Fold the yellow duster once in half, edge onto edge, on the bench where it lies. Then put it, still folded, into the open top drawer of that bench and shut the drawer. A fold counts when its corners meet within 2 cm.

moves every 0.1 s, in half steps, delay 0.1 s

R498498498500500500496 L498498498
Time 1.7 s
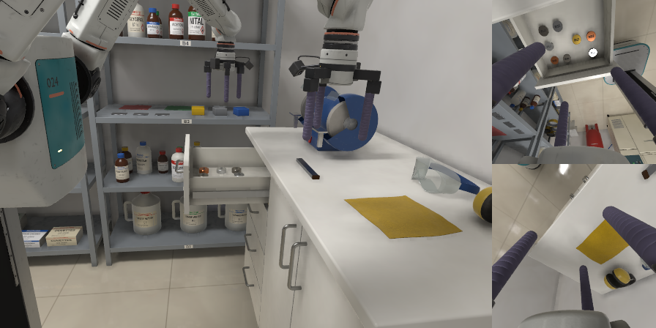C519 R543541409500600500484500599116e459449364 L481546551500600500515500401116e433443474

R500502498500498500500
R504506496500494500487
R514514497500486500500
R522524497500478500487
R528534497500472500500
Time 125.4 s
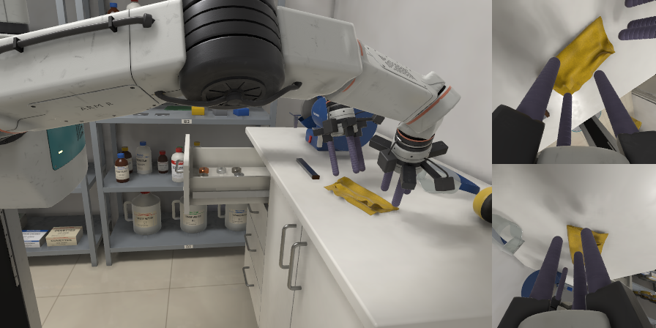C519 R587575413517589543473546416037e493499334 L571574443520592465491466406069e467484488

L498510504520526501500
L498508504520526499500
R496498500 L498510502522528499504
L496510502522528501500
L498508502520526501500
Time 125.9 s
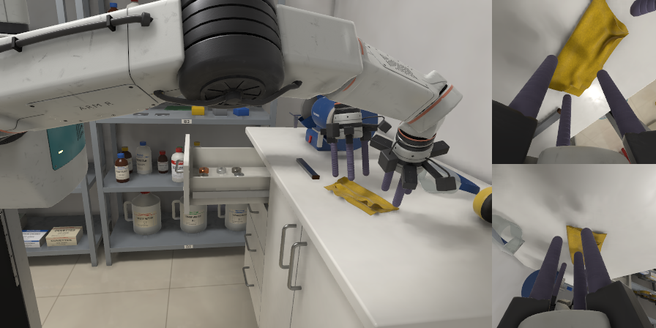C519 R587575413516589543473546416037e493499334 L572577444512597478468483407073e470488481

L498508504520526499500
L496510504522526499504
L496508504520524501500
L498506502516522501500
L498504502512516501500
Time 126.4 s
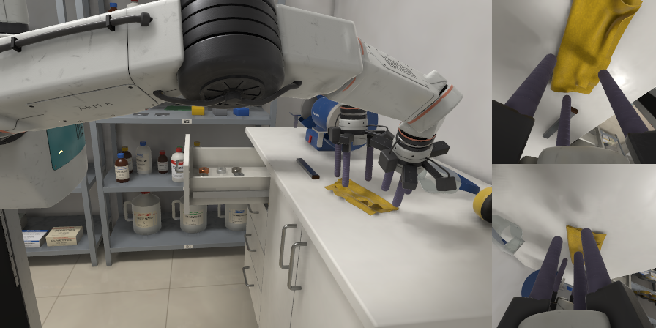C519 R587575413516589543473546416037e493499334 L572580444508600495445500417077e473492471

L496502502508508500500
L496500502504504498500
hold
L496498502
hold
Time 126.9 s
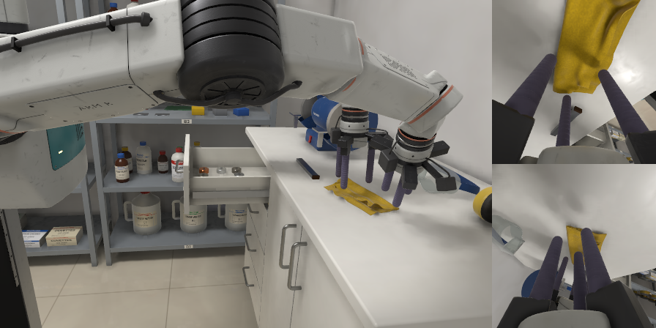C519 R587574413516589543473546416037e493499334 L572581444508600499441504419077e473492470

hold
hold
R496498502
L494498502
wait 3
L492504500
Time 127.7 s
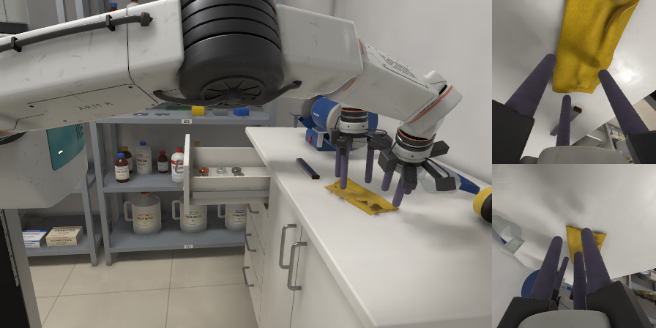C519 R587575413516589543473546416037e493499334 L571581445508600499441504419077e473492470

L486510499
L490510500502500500500
L496510500
L496510500500500500500
R498498502 L496508502
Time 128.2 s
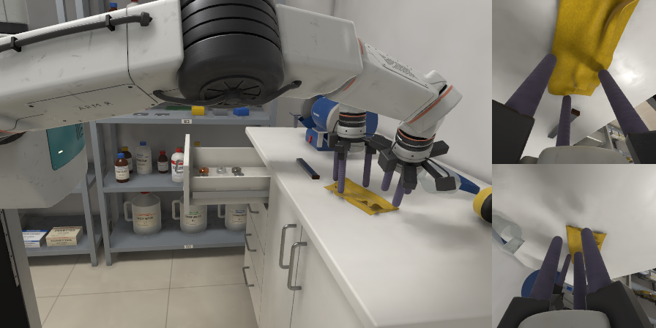C519 R587575413516589543473546416037e493499334 L570584444508600499441504419077e473492470

L496504502
L498502502
L498502502500500500500
L496502502500500502492
L494502502
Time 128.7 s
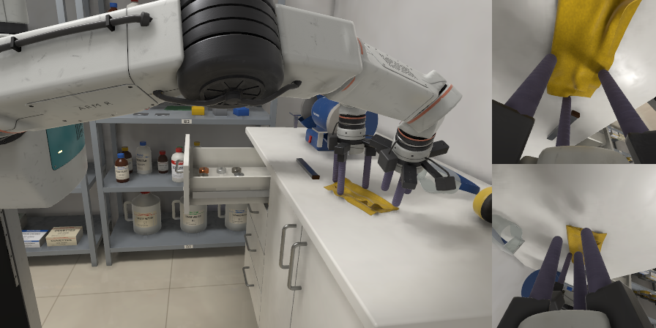C519 R587575413516589543473546416037e493499334 L570585444507600499441504419077e473493470

L490502502500500498490
L488502501500500498500
L486502501
L488504501
L490504502500500500500
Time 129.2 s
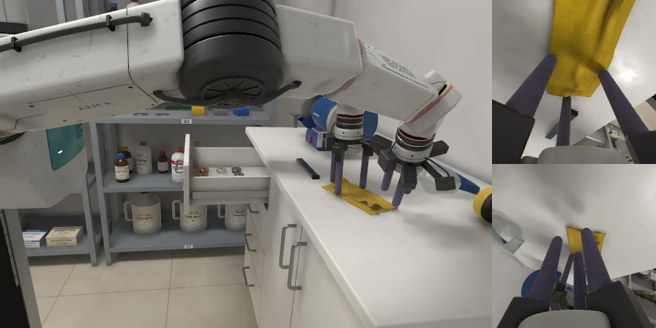C519 R587574413516589543473546416037e493499334 L568585444507600499441504419072e472490471

L490504502500500500490
L490504502500500500490
L488504501500500500490
L488502501500500498490
L490502502498500498490
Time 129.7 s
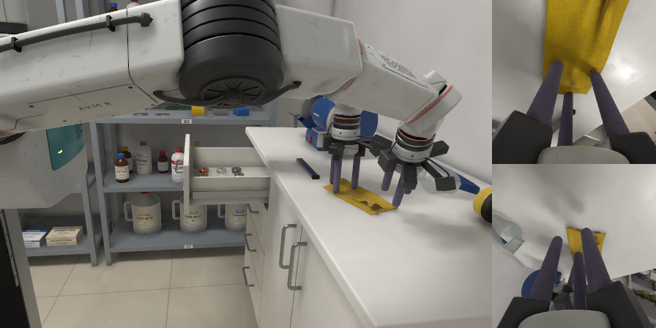C519 R587575413516589543473546416037e493499334 L566585445507600500441504419047e471488471

L490502502498500496490
L490502502500500496490
L490502502500500496490
L490502502498500496490e499500512
L490502502498500496500e501502512
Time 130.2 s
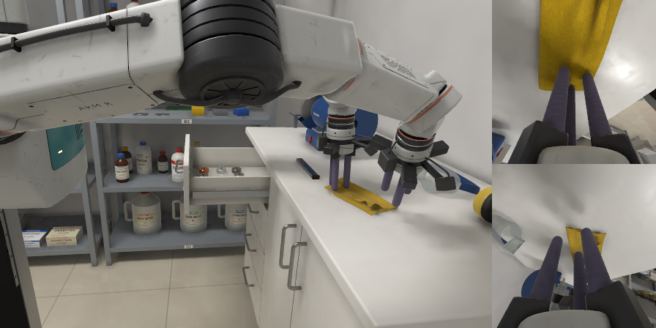C519 R587575413516589543473546416037e493499334 L564585445509600499441505419023e470485473

hold
hold
hold
L496502502496502498500
L496500502490502498500
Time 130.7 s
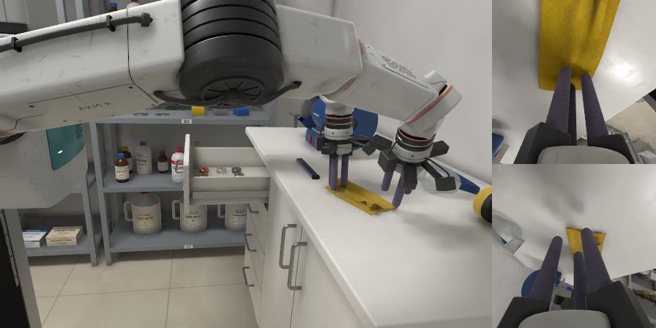C519 R587575413516589543473546416037e493499334 L563585445511599499441505419022e469484474

R496498506 L496500500482502495500
R495498514500500496497 L496500500476502493500
R493498526504500494500 L496500500472504493500
R490496534506502492500 L496500498472504493500
R490498538506502490500 L498500498478502495500
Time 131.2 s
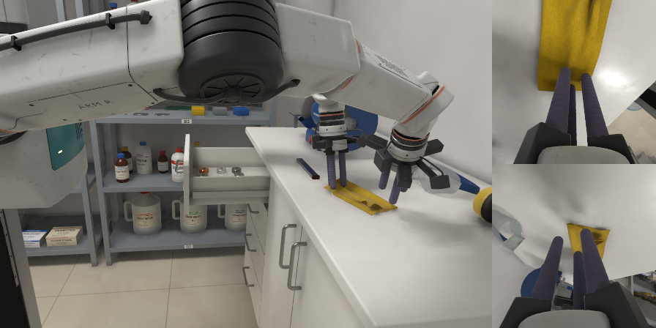C519 R586575417519587545474549417034e493499335 L563585445516597479439493421022e467484486

R490498540507502488496 L498500498486502495500
R490502536506502490500
R491504530504502494500
R491508522
R491510518
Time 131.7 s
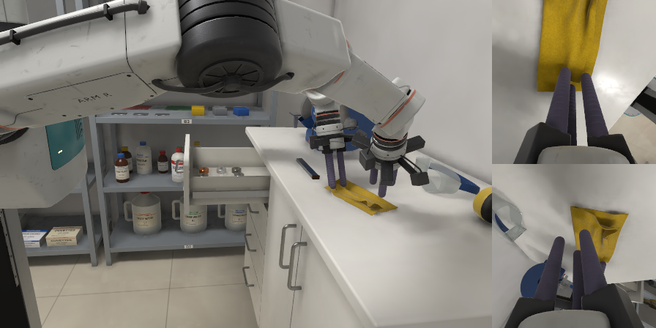C519 R584576426526583548476554419030e492496336 L563585445518594471438488422022e466485493

R493510512
R496506508
hold
hold
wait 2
R494500502 L498502500
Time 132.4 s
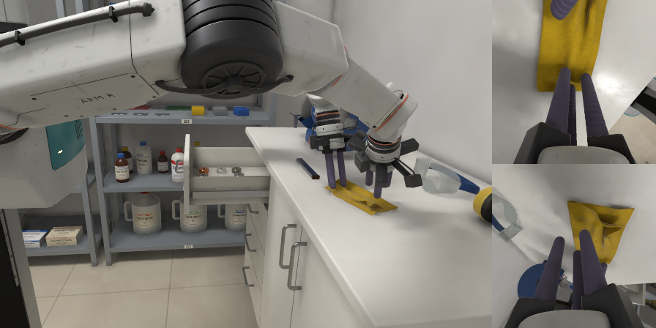C519 R583578429526583548476554419030e493497337 L563585445518594471438488423022e466485493

R490506504
R488510503 L498504500
R486512503
R486510499502500498500
R488508493
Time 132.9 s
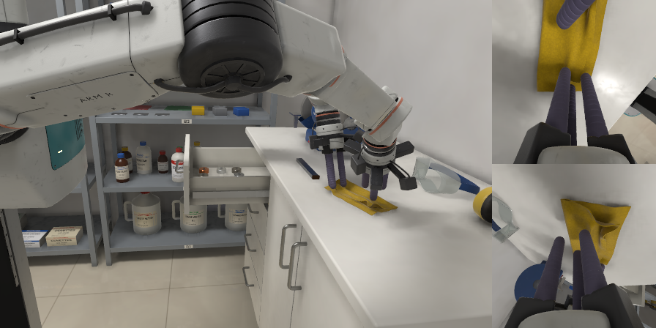C519 R581580430526583548476554419030e493497337 L563585445518594471438488423022e466485493

R493504488500500500500
R493502484
R493500482
R493498480
R495498478
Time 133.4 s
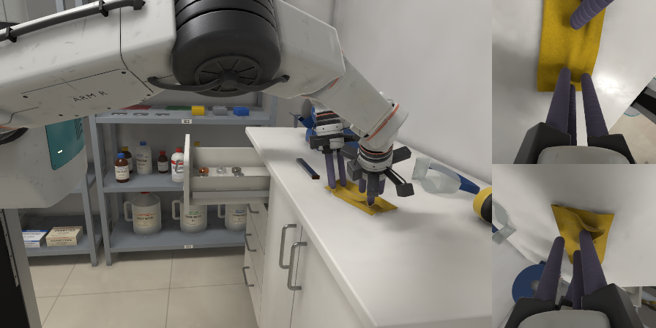C519 R579582426527583549477555420030e492496333 L563585445518594471438488423022e466485493

R495498476 L498504500500500500500
R495498476
R497498474
R495500476
R495500474
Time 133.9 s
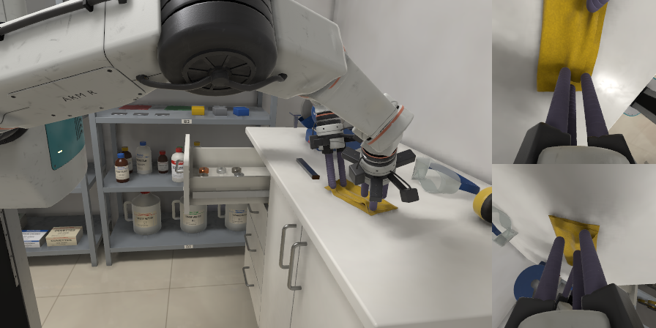C519 R578582419527583549477555420030e490495326 L563585445517594471438487422022e466486493

R497498474
R497498474
R495496476
R495492478
R499486484
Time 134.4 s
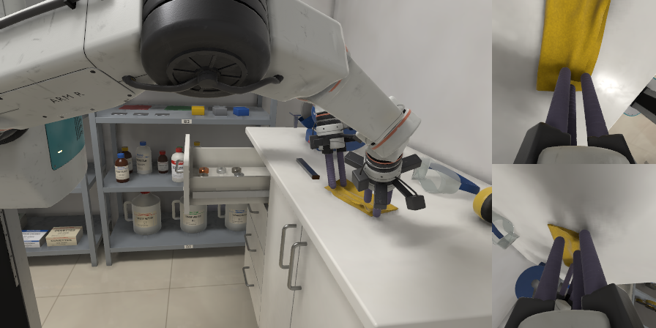C519 R577582413527583549477555420030e489495322 L563585445517594471438487422022e466486493

R500482494
R508478508
R517478521
R524480533
R528484535
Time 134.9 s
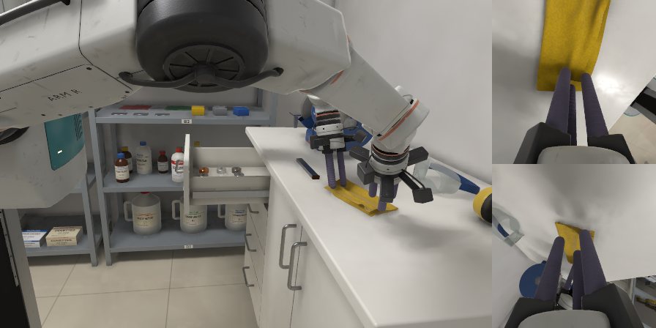C519 R580577412527583549477555420030e489494322 L563585445517594471438487422022e466486493

R523486529
R515488521
R506494510
hold
hold
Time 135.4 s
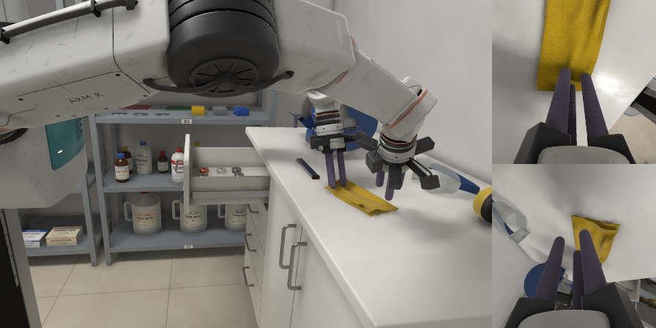C519 R585574419527583549477555420030e492496331 L563585445517594471438487422022e466486493

hold
hold
R500498498
hold
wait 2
R496500500494500498500
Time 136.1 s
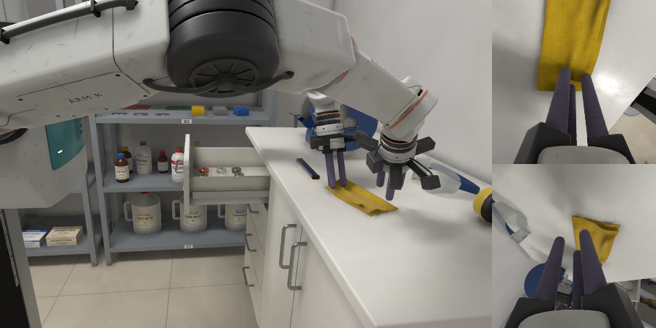C519 R586574419527583549477555420030e492496331 L563585445517594471438487422022e466486493

R492504502488498497500
R484506503480496497500e501490530
R480510503472494495500
R478512503466494492500
R478512503466494492500
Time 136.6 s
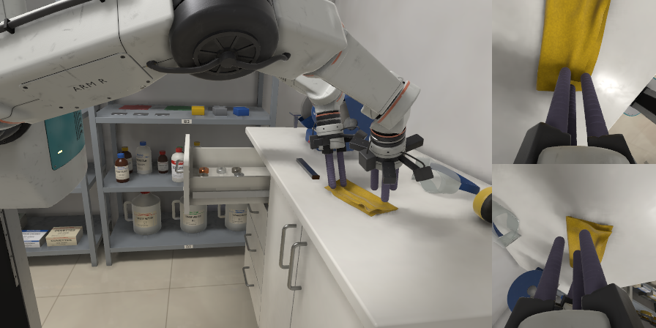C519 R583576419528589535482541411030e491492336 L563585445517594471438487422022e466486493

R480512501468496495500
R482512499472496495503
R486512497480496495500
R492514496488498497500 L498502500
R494514494 L498498498
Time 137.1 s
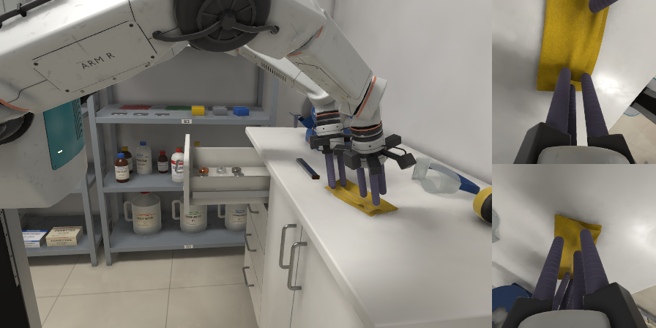C519 R578580419532594513487518403033e489484349 L563585445517594471438487422022e466486493

R496514494 L498490498
R496512494 L498480500500500498500
R494512494 L502472500500500496500
R494508494 L514476499502498492500
R496504496 L526486499505496486500
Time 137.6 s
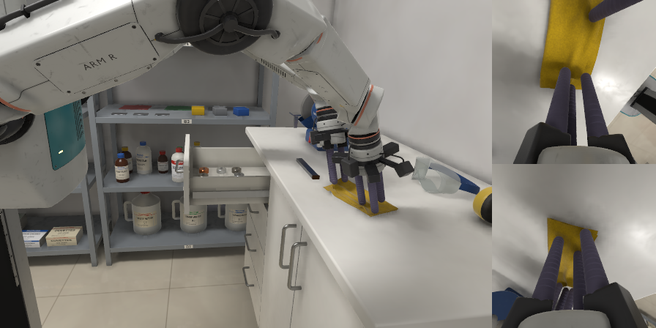C519 R578584418532594512487517402033e489485349 L565580445520594471438490422022e465483493

L536494500507494482500
L540496498509494480504
L538496498509494482500
L534498500507494482500
L522504501505496488500
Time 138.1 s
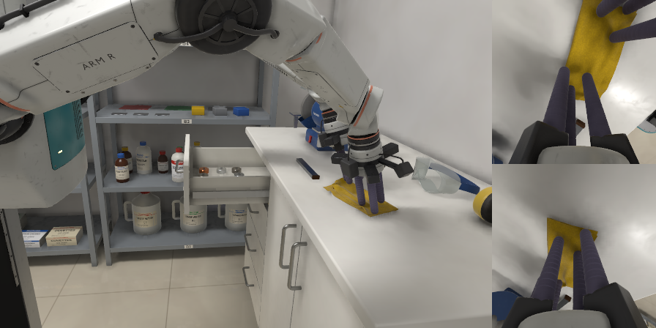C519 R578584418532594512487517402033e489485350 L576580444537591479442505419026e466481486

L508510500502498494500
L498512502
L490510502500500498500
L486506503
L484504503
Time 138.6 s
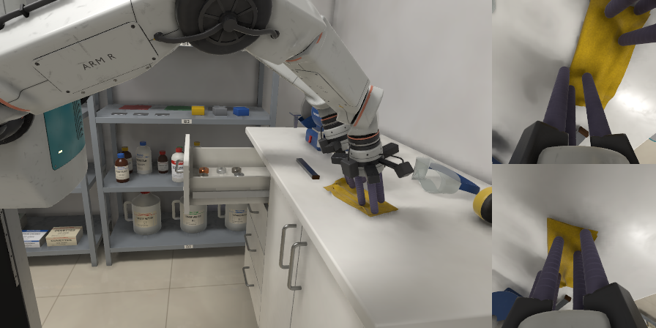C519 R578584418532594512487517402033e489485349 L576582445540590480443507418026e466481485

L482500505
L478498505
L476498503
L476498503
L476498505
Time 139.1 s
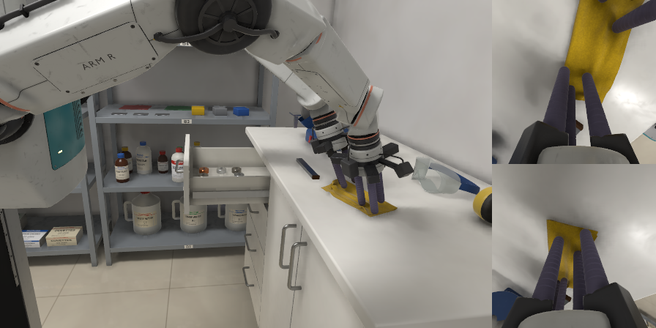C519 R578584418532594512487517402033e489485349 L570583446540590480443507418026e464478487

L476498505e495498514
L476498505
L474498505
L472500505
L474500505
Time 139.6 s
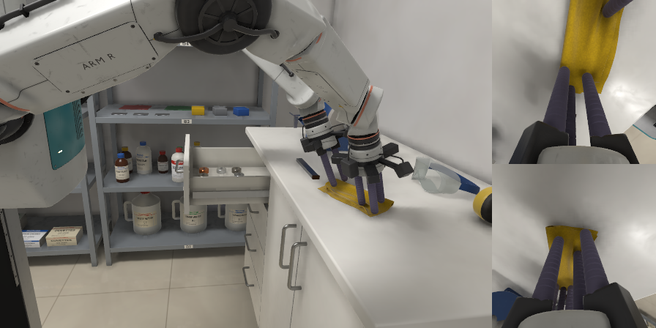C519 R578584418532594512487517402033e489485350 L564583448540590480443507418026e460473489

L476496505
L478494503
L486486503
L496476504500500500509
L506474504
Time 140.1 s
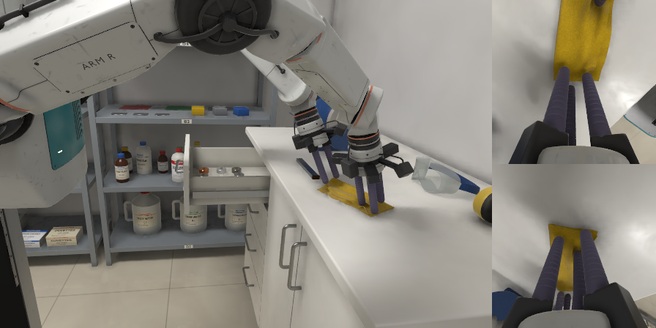C519 R578584418532594512487517402033e489485350 L559580449540590480443507418026e456469491

L518472505500500500519
L526472507
L528472509500500500507
L522478507
L514486505
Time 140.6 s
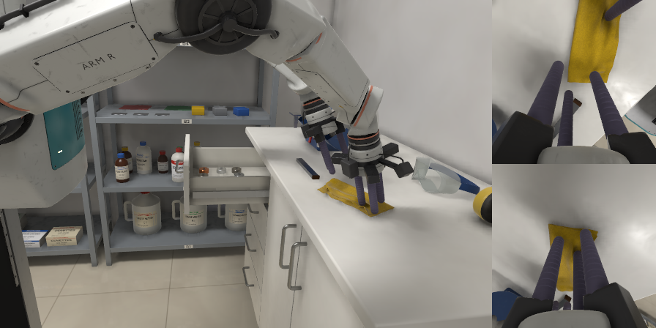C519 R578584418532594512487517402033e489485350 L566573451540590480443507418050e457470493

L506492502
L502494500
hold
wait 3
L498498498
L500498496
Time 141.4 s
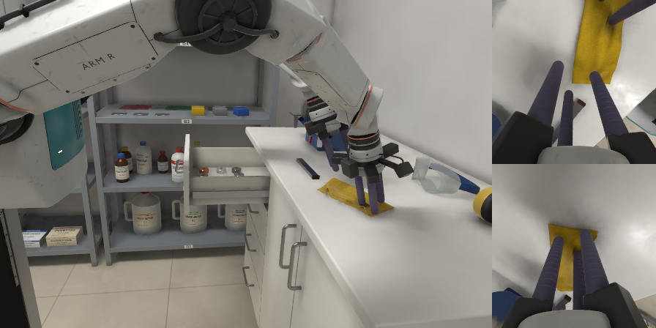C519 R578584418532594512487517402033e489485350 L567572452540590480443507418050e458471493

hold
hold
hold
R498498498
R498492498 L498498500
R498480498
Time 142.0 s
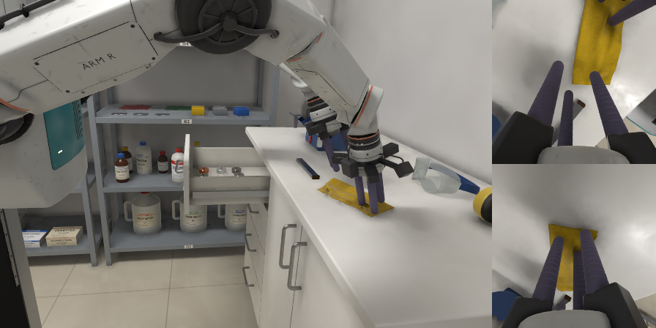C519 R578584418532594512487517402033e489485349 L567573451540590480443507418050e458471492

R498470494502500500509
R499468482508502500500 L496498498500496502500
R500472468514502503521 L494500496502492506505
R502476454518504505500 L492504492502486510500
R505478446522504505513 L491506488501480514509
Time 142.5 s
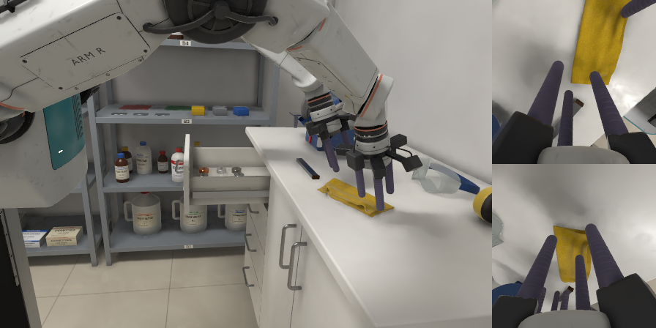C519 R578577413531593518486524404055e488482343 L567573451538591482446506416054e458470491

R503480444524504505500 L489508487501476516500
R503482444524504505513 L487510487503472518505
R500480448522504505500 L485510487503472518500
R502480448522504505512 L487508487501472518504
R502480450522504505500 L486510489501472520500
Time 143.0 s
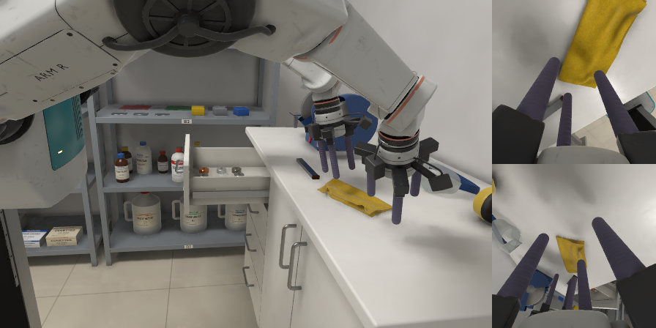C519 R579572397528588537480543412085e485485320 L564576447526596492468500405067e461471479

R502484452520504505504 L486512489501472520505
R502486466516502503500e492534456 L487510487501472518500
R499490478510500502500e499530474 L488508489501472518504
L488508491501474518500
L488508493501478516500
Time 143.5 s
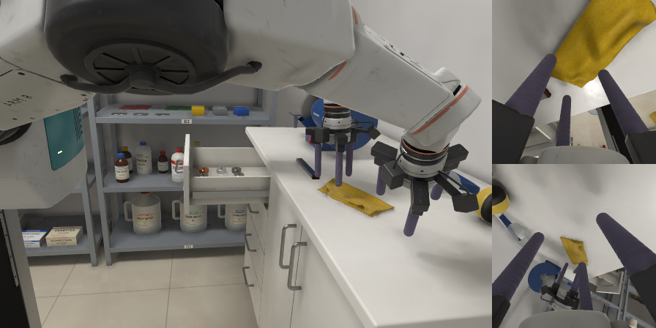C519 R580569387526583549477555420095e481493305 L561579444509600498496498400077e466476469

L490506496502484510500
L492502498502490506500
hold
hold
L498498502
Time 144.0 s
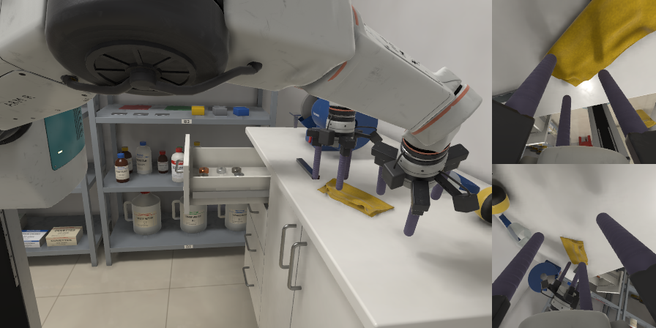C519 R580569387526583549477555420095e481493305 L560580442501600500507499400077e468481465

R498498500
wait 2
R496496504
L496498504
hold
R496498502
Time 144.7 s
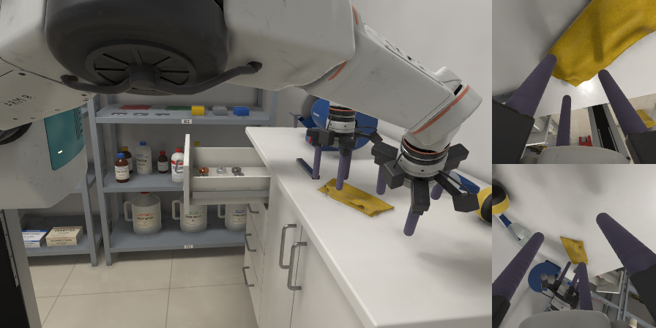C519 R580569387526583549477555420095e481493305 L560580442501600500507499400077e468481465

hold
hold
L498506504498500500500
L498514504
L496516504
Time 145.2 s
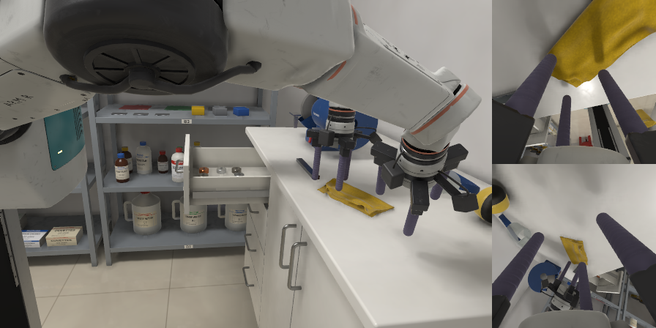C519 R580569387526583549477555420095e481493305 L560582443501600499507499400077e469482465

L496516502
L496512502
L498510502
L498506502
hold
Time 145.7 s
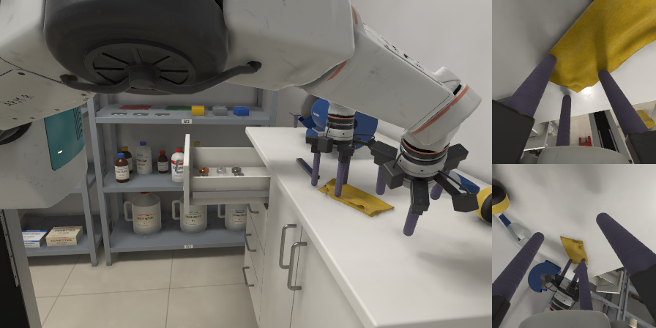C519 R580569387526583549477555420095e481493305 L560586443501600499507499400077e469483465

L496500502
hold
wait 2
L498502500
L498504500500500500494
L500504500
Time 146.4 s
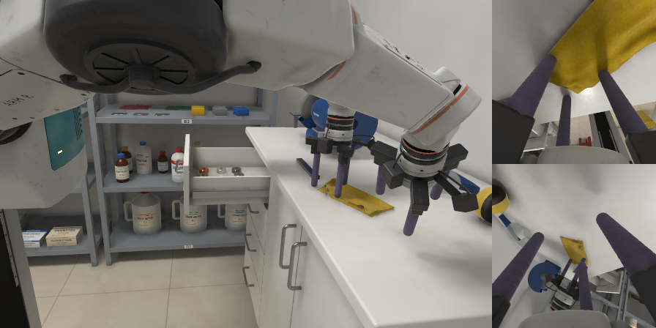C519 R580569387526583549477555420095e481493305 L560586443502600499507499400077e470483465

L502504498500500500487
L504504496
L504504496500500500490
L502504498
L502506498500500500494
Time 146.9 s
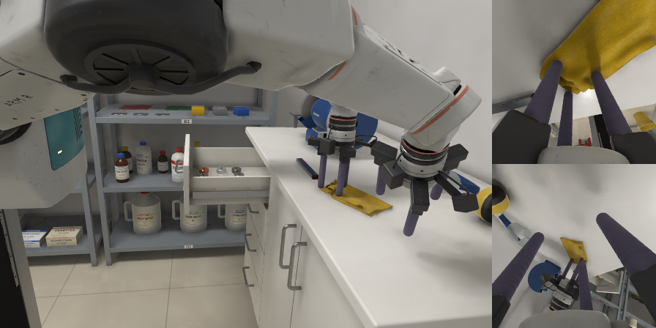C519 R580569387526583549477555420095e481493305 L561586442503600499507499400055e470485465

L504506498
L504506498500500500492
L504506496
L504508498500500500493
L504506498
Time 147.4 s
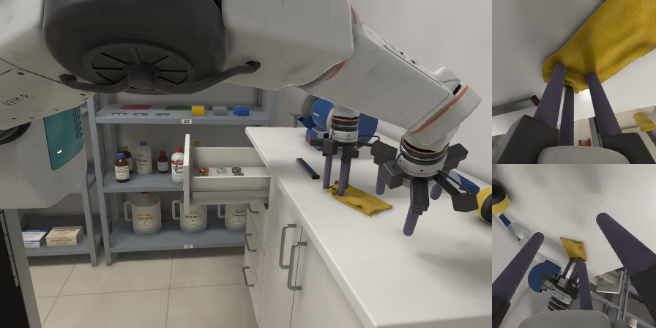C519 R580569387526583549477555420095e481493305 L563586441503600499507498400037e471486464

L504506498500500500492
L504506498
L502508498500500500493
L502508498498500498500
L502508498498500498493
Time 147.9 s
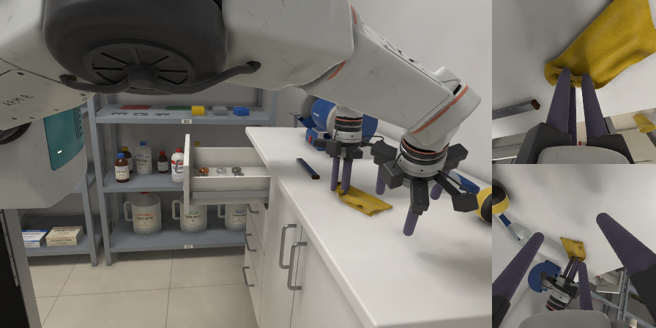C519 R580569387526583549477555420095e481493305 L565586440505600498507497400021e472488463

L504508498
L504508498500500500493
L504508496498500498493
L502508498498500498495
L500508500500500498495
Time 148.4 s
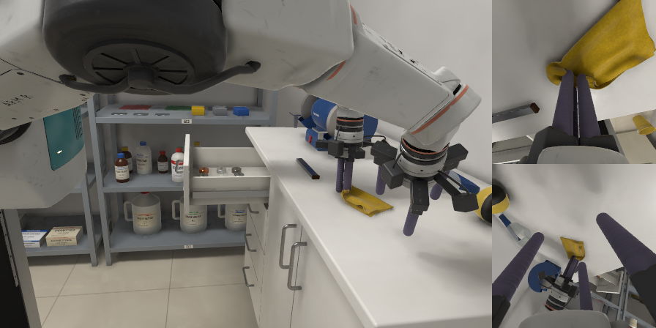C519 R580569387526583549477555420095e481493305 L567586439507600497507496400009e472489463

L500506500500500500495
hold
L498506500
hold
hold
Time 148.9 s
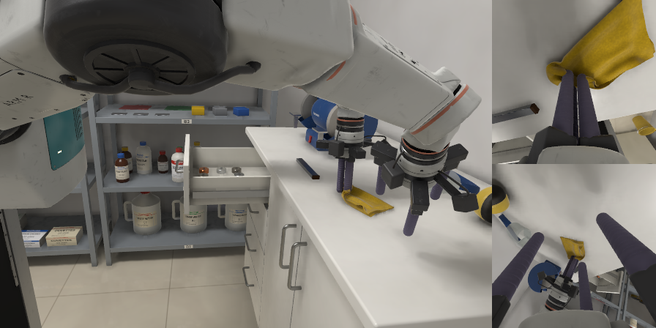C519 R580569387526583549477555420095e481493305 L567586439507600497507496400009e472489463

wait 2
L498498500
hold
L498490498502500502500
L498478498
L498472498502500504500
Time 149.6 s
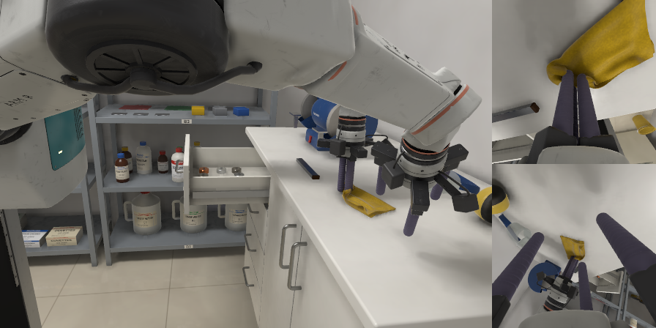C519 R580569387526583549477555420095e481493305 L568584439506600498507497400009e472489462

L498470498
L498472498502500504500
L500472498502500504500
L500474498502500504500
L498476498502500504500
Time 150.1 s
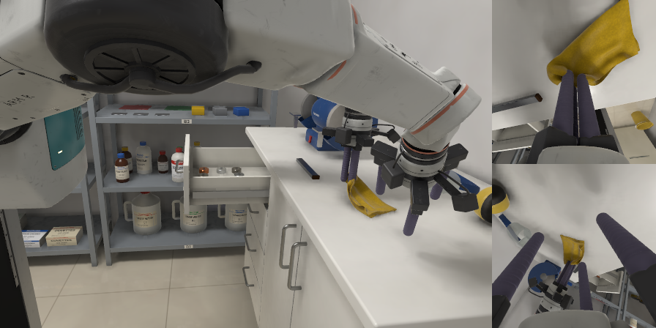C519 R580569387526583549477555420095e481493305 L569577438502600499507499400009e473491460

L498480498
L496486500
hold
L496498502500500500500
hold
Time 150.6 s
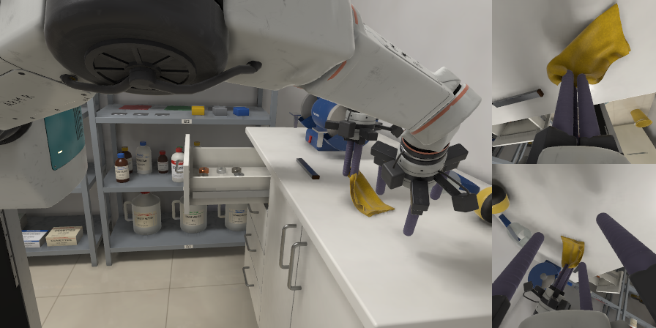C519 R580569387526583549477555420095e481493305 L569574437500600500507500400009e473492459

hold
hold
L496492502
L496484500
L494474498500502500500
L492466496
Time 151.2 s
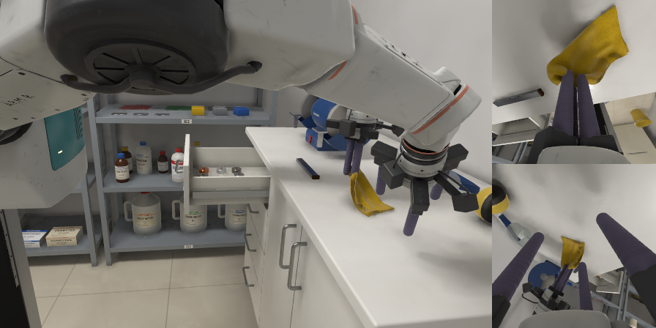C519 R580569387526583549477555420095e481493305 L569572437500600500507500400009e473492458

L490456494500502498500
L486448495502504496500
L480446501502506496500
L472446507502508496500
L463448512502508494500
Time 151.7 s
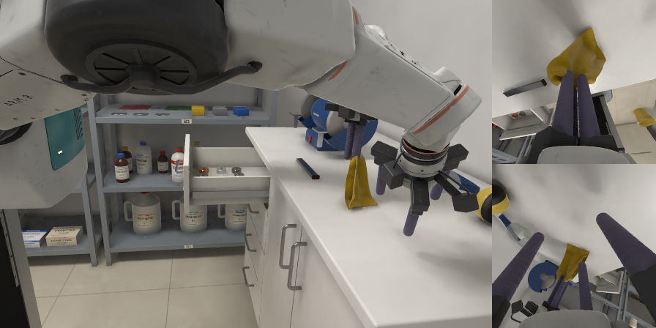C519 R580569387526583549477555420095e481493305 L567560435503600501503501400009e469484458

L457452520502510492500
L454458532502512492500
L452466540502512492500
L450478552504512492500
L449486562504514492500e454452548
